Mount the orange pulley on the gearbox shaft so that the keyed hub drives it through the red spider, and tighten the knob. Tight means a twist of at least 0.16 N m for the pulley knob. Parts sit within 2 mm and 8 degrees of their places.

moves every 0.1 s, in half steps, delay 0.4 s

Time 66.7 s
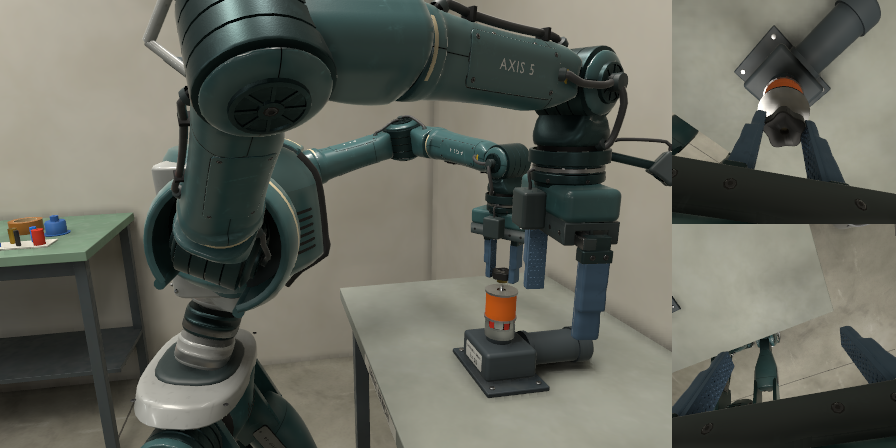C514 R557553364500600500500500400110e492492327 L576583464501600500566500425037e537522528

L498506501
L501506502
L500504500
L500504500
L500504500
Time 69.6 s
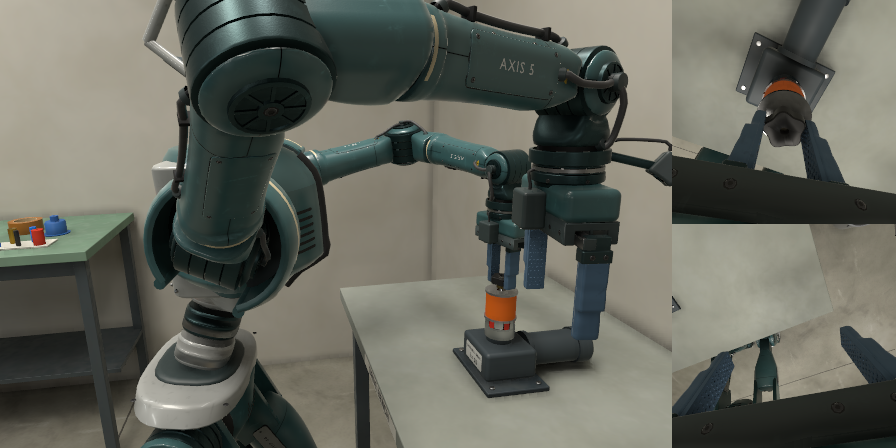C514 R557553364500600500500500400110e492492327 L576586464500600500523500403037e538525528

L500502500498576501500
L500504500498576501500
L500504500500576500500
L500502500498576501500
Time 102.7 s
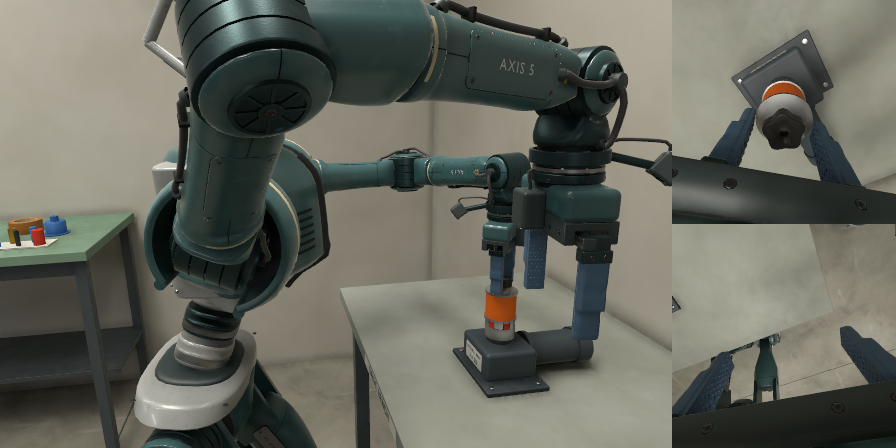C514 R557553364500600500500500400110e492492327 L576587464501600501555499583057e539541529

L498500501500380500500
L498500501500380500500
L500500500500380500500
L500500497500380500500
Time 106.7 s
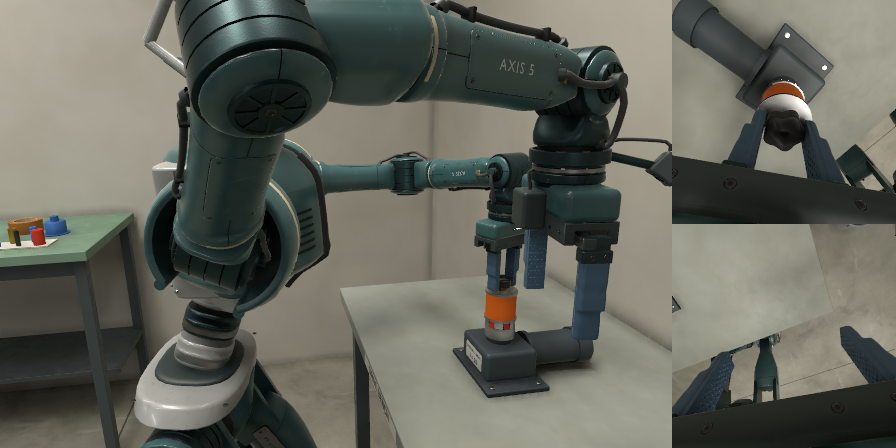C514 R557553364500600500500500400110e492492327 L576587464499600500410498457037e539543528

L502500499500580500500
L502500499500580500500
L500500500500580500500
L500500500500580500500
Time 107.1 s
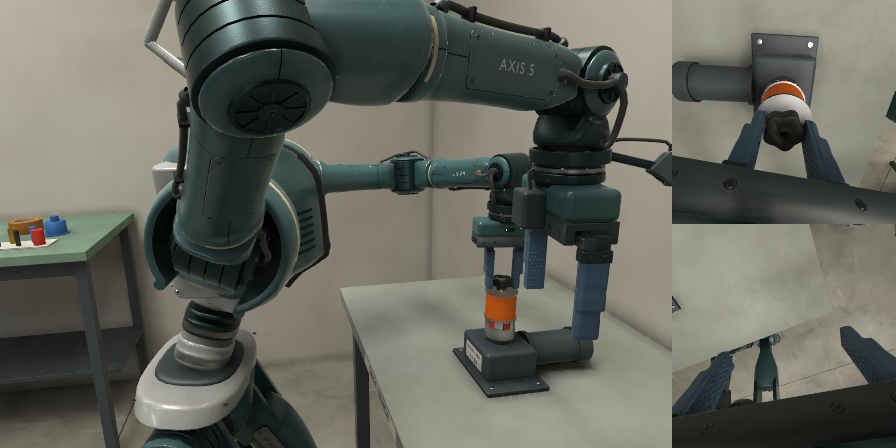C514 R557553364500600500500500400110e492492327 L576587464499600500401498515037e539542528

L500500500500580500500
L500500500500580500500
L502500499500580500500
L500500497500578500500
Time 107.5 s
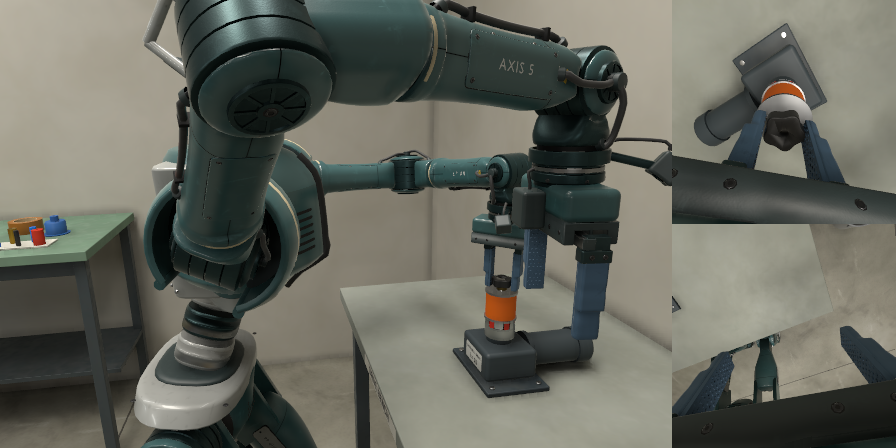C514 R557553364500600500500500400110e492492327 L576587464499600501427498569037e539542528

L499500498500578500500
L499500498498580501500
L499500498498580501500
L499500498500580500500
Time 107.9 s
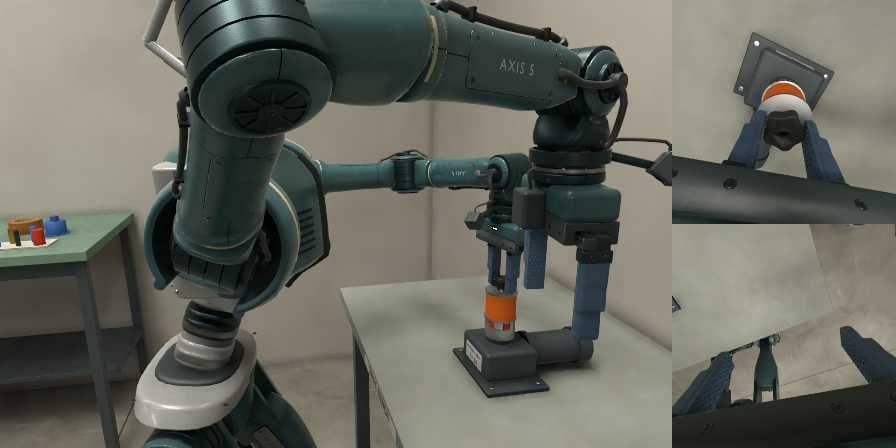C514 R557553364500600500500500400110e492492327 L576587464500600502478498598037e539542528

L500500500500562500500
L500500500498532501500
hold
hold
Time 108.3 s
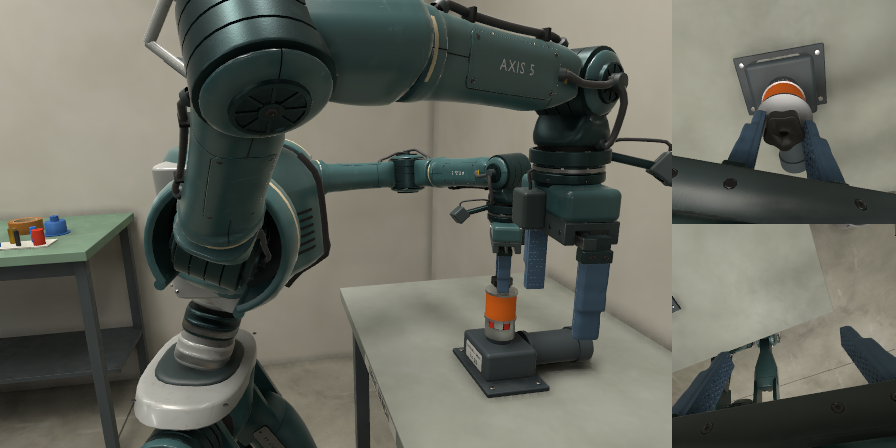C514 R557553364500600500500500400110e492492327 L576587464501600501536499593037e539541528

L500500500500500500520
hold
hold
hold
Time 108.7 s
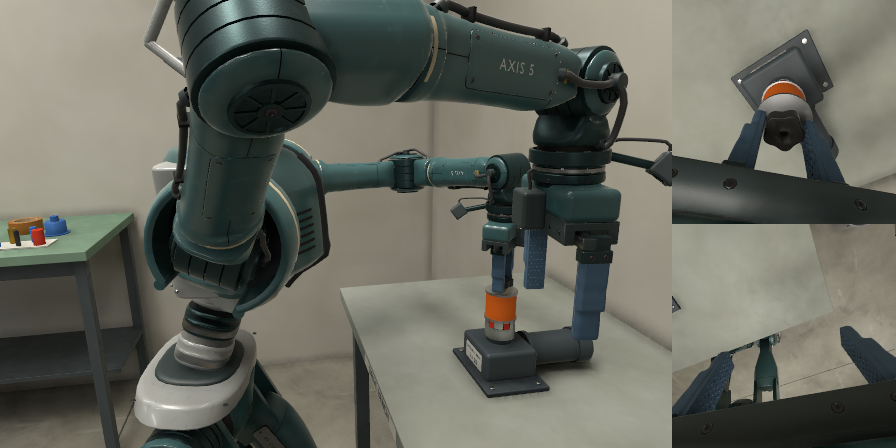C514 R557553364500600500500500400110e492492327 L576587464501600501556499583037e539541528

hold
hold
hold
L500500500500474500500
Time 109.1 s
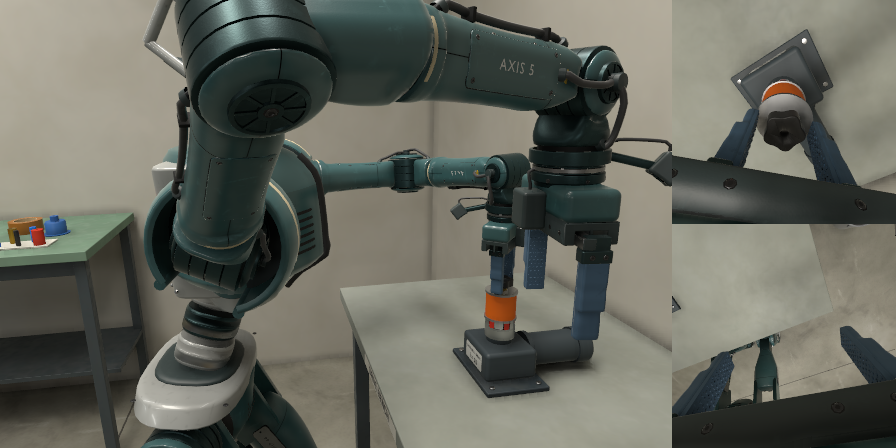C514 R557553364500600500500500400110e492492327 L576587464501600501556498583057e539541528

L500500500500426500500
L500500500500392500500
L498500501500382500500
L498500501500380500500
L500500500500380500500
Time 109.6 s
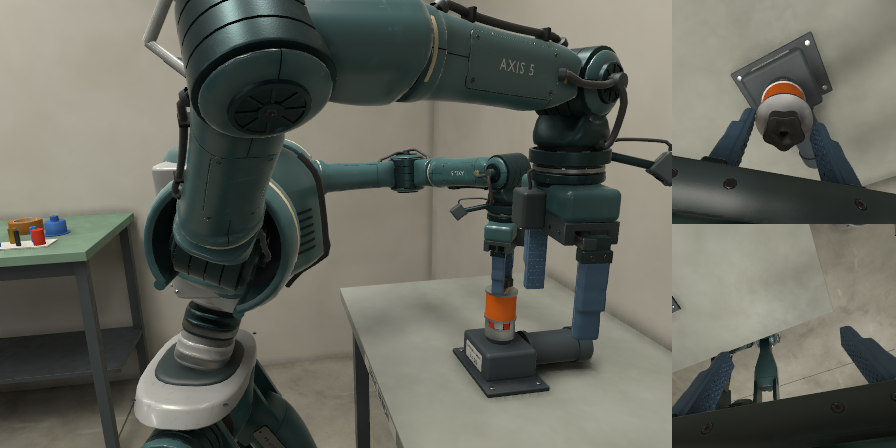C514 R557553364500600500500500400110e492492327 L576587464500600501533499594057e539541528

L499500498500380500500
L499502498501380502500
L500500500500380500500
L500500500500380500500
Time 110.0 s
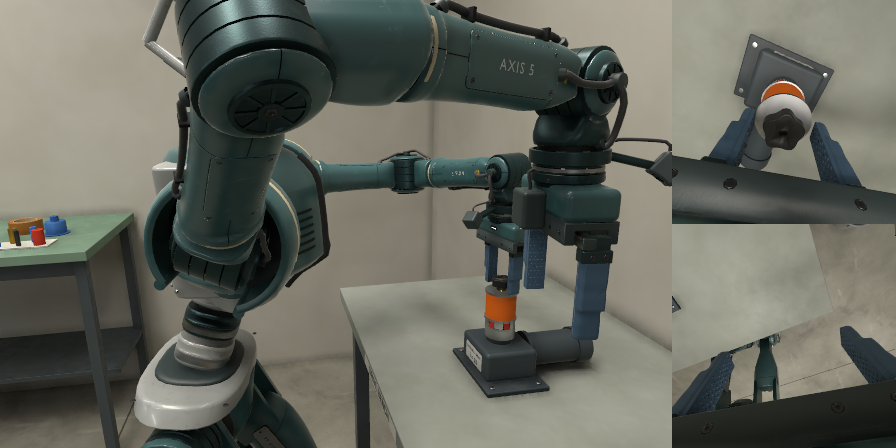C514 R557553364500600500500500400110e492492327 L576587464499600501448499585057e539542528

L500500500500380500500
L500500500500380500500
L500500500500380500500
L500500500500380500500
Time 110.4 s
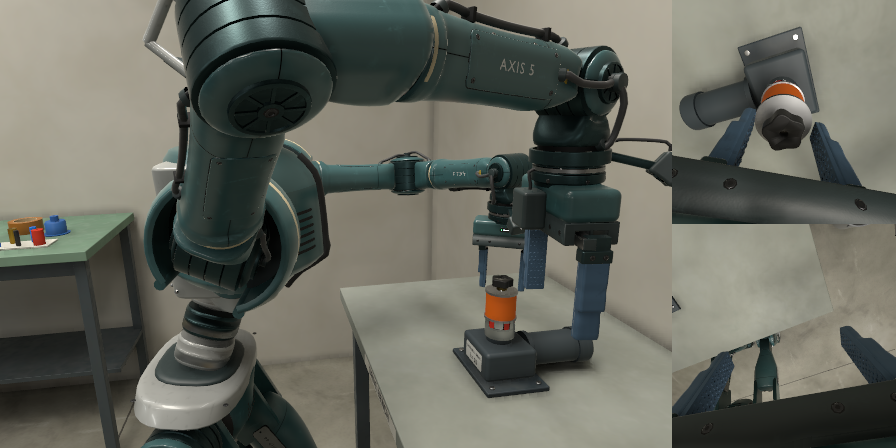C514 R557553364500600500500500400110e492492327 L576587464498600500401498512057e539543528

L502500499500406500500
L500500500500454500500
L499500498
hold
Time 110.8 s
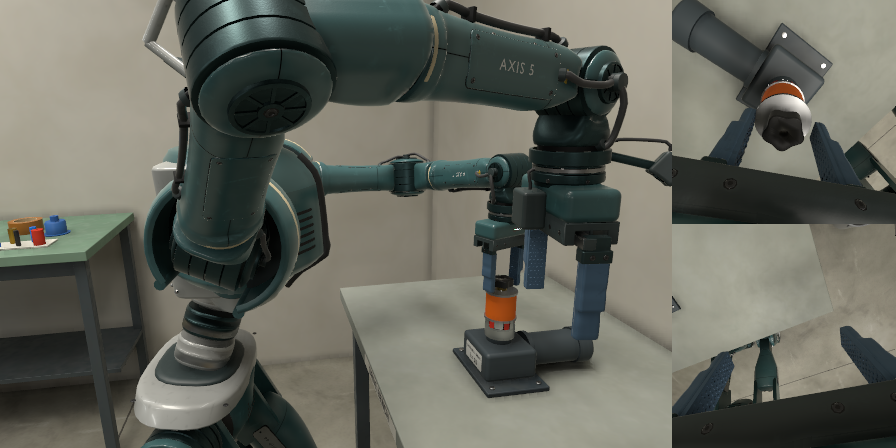C514 R557553364500600500500500400110e492492327 L576587464499600499429498430057e539544528

L500500500
hold
hold
L500500500500500500494
hold
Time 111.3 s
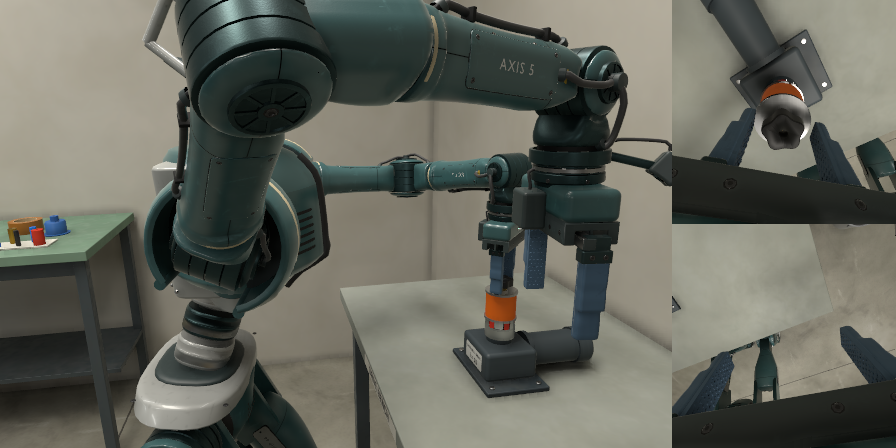C514 R557553364500600500500500400110e492492327 L576587464499600498444498417057e539544528

L500500500500500500494
L500500500500500500494
L500500500500500500494
L500500500500500500494
L500500500500500500494
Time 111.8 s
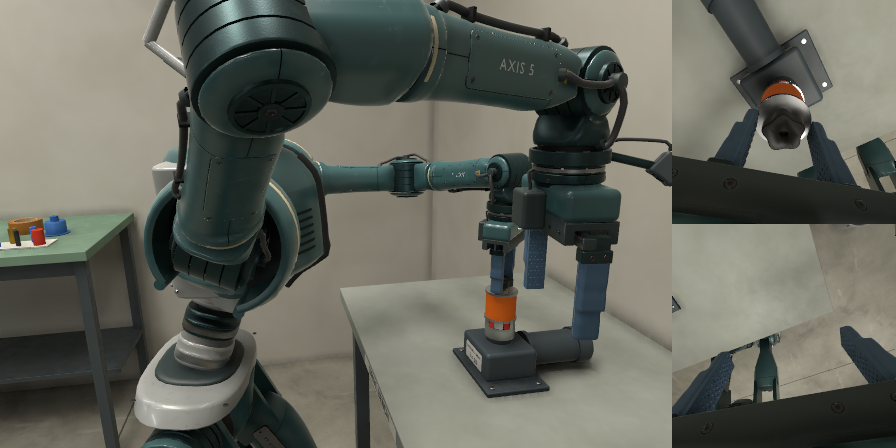C514 R557553364500600500500500400110e492492327 L576587464499600498444498417048e539544529

L500500500500500500494
hold
hold
L499500498500500500494
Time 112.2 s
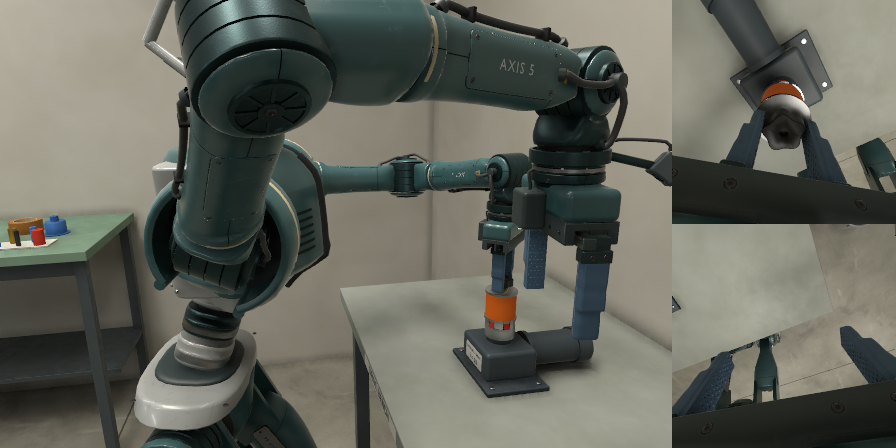C514 R557553364500600500500500400110e492492327 L576587464499600498444498417038e539544529

hold
hold
L500500500
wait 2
L500500500500518500500
L500500500500550500500
L500500500500572500500
L500500500500578500500
L500500500500580500500
L500500500500580500500
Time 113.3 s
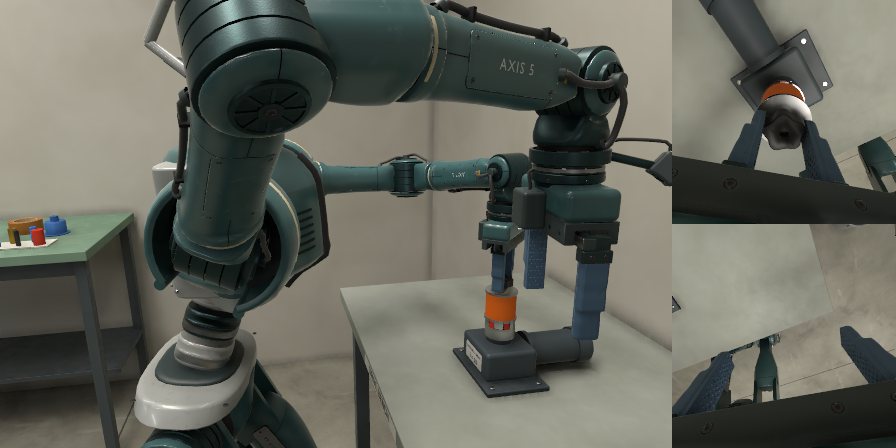C514 R557553364500600500500500400110e492492327 L576587464499600499436498423037e539544528

L500500500500580500500
L500500500500580500500
L500500500500580500500
L500500500500580500500
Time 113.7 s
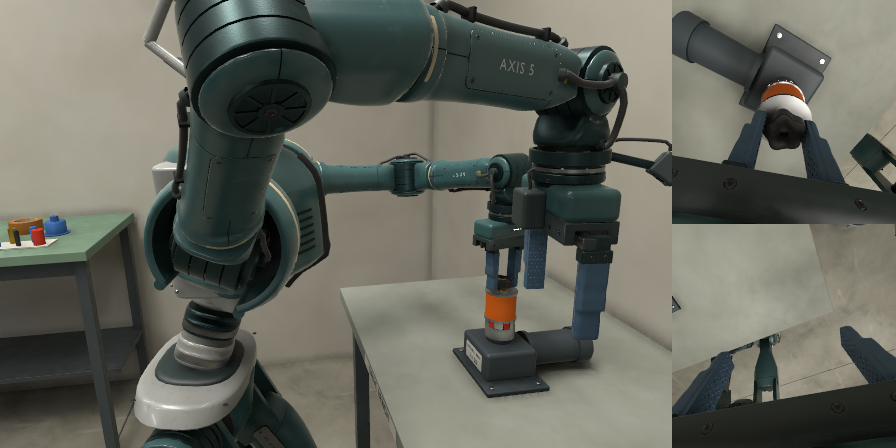C514 R557553364500600500500500400110e492492327 L576587464498600500404498472037e539543528

L500500500500580500500
L500500500500580500500
L500500500500580500500
L500500500500580500500
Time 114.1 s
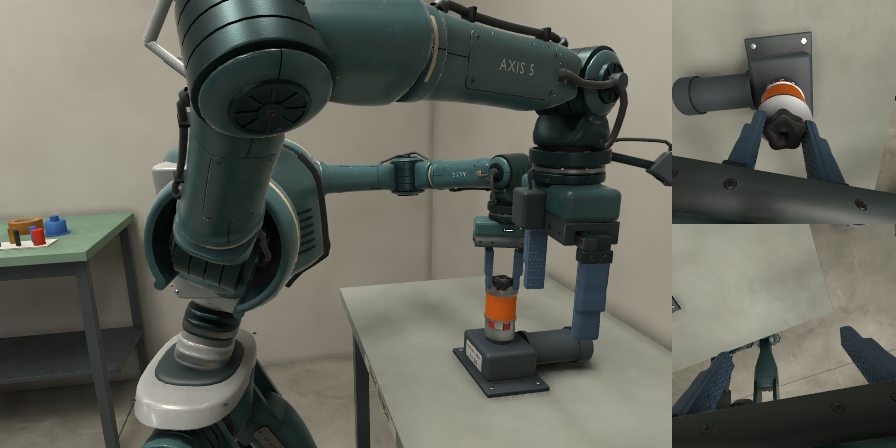C514 R557553364500600500500500400110e492492327 L576587464498600501405498530037e539543528

L500500500500580500500
L500500500500580500500
L500500500500580500500
L500500500498580501500
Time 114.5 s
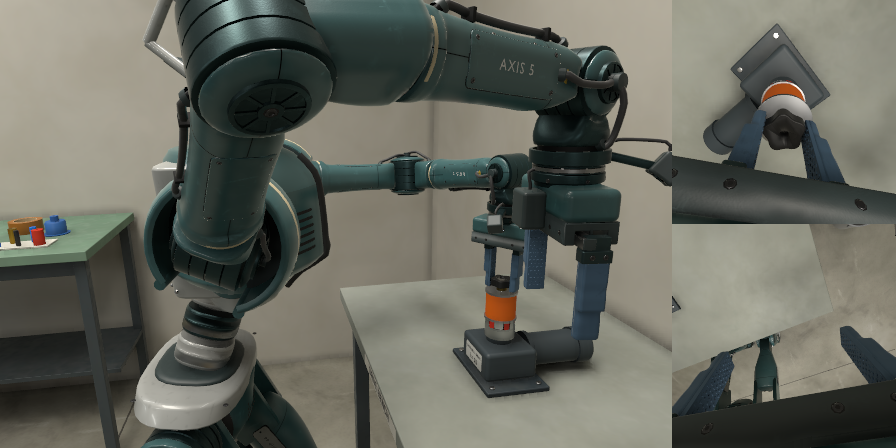C514 R557553364500600500500500400110e492492327 L576587464499600502439498579037e539542528

L500500500498580501500
L500500500500578500500
L500500500500578500500
L499500498500562500500
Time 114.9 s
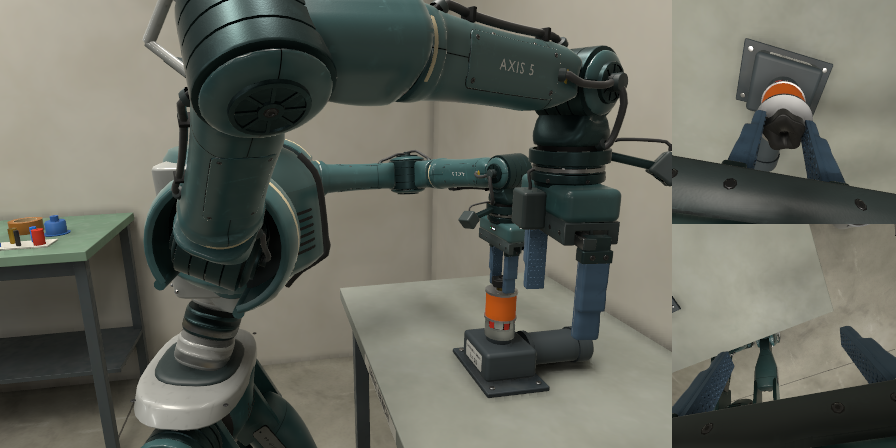C514 R557553364500600500500500400110e492492327 L576587464500600502494498600037e539542528

L499500498500530500500
hold
hold
L500500500500500500520
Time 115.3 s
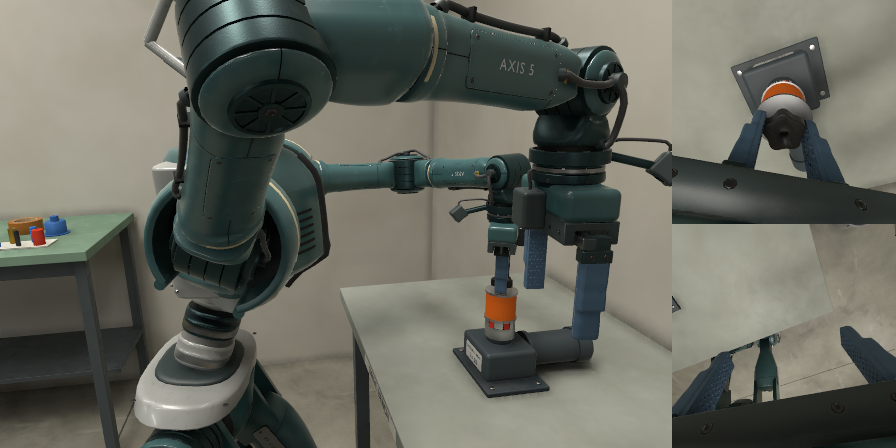C514 R557553364500600500500500400110e492492327 L576587464501600502549498587037e539542528

hold
hold
hold
hold
